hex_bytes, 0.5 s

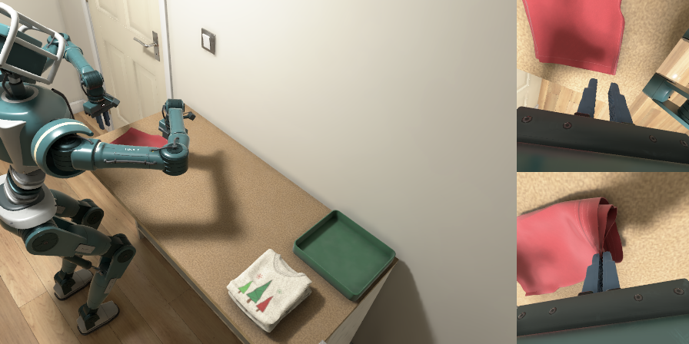R -265 1017 1225, -12 99 8, 83 14 -54, 3. L -547 974 1290, 2 100 3, -56 4 -83, 19. Base. Camera 1097, 6 67 74, 100 -9 0

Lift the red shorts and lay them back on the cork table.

7FF8998FE8B58027FDFFF800800800800800800D4E800800800
